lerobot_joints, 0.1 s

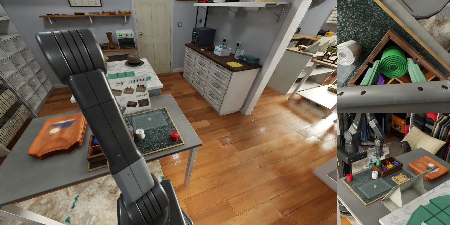R joints -19 34 106 0 39 -26, 454 65 106, 0 0 -100, -70 71 0, 54. Torso joints 472. Base. Camera -88 -28 728, 72 -25 -64, -33 -94 0
{"j1.pos": -18.8, "j2.pos": 34.5, "j3.pos": 106.1, "j4.pos": -0.2, "j5.pos": 39.3, "j6.pos": -25.7, "grip.pos": 49, "t1.pos": 471.9, "forward.pos": 0.0, "left.pos": 0.0, "turn_left.pos": 0.0}

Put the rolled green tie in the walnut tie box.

{"j1.pos": -18.6, "j2.pos": 34.9, "j3.pos": 106.2, "j4.pos": -0.2, "j5.pos": 38.8, "j6.pos": -25.8, "grip.pos": 40, "t1.pos": 471.9, "forward.pos": 0.0, "left.pos": 0.0, "turn_left.pos": 0.0}
